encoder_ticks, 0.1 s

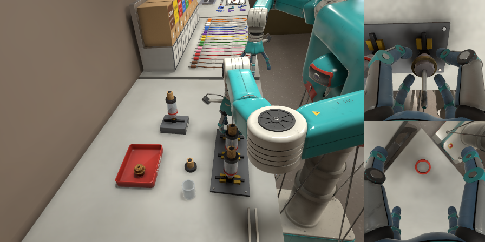R joints 67 78 -61 140 92 -87 -11, 307 -270 96, 0 0 -100, 4 100 0, 126, tips 0 -73 123, 72 0 123, 0 72 123, -72 0 123. L joints 78 41 -71 110 -95 90 35, 397 106 60, 0 0 -100, 66 -75 0, 52, tips 0 32 123, 33 0 124, 0 -32 123, -33 0 123. Torso joints 454. Base. Camera 425 689 564, 19 -76 -63, -98 -16 -10
2812,2936,1352,3638,3096,1062,1917,126,0,-73,123,72,0,123,0,72,123,-72,0,123,2934,2513,1239,3300,963,3068,2451,52,0,32,123,33,0,124,0,-32,123,-33,0,123,454,0,0,2048

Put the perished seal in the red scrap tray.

2812,2936,1352,3637,3096,1062,1917,126,0,-73,123,72,0,123,0,72,123,-72,0,123,2934,2513,1239,3300,963,3068,2451,31,0,20,123,20,0,124,0,-22,124,-21,0,123,454,0,0,2048
